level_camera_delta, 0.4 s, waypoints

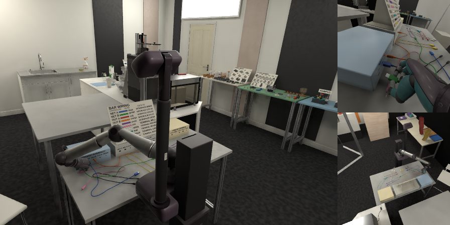R -540 866 1215, -20 89 40, 84 -6 54, 4, tips 19 33 107, 18 59 108, 7 45 63, -10 43 56, -22 42 51. Base. Camera 901, 1 34 94, 100 -4 0

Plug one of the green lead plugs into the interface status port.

R500500501500500500496t500507497i501493497m500500500r500500500l500500500 B500500500
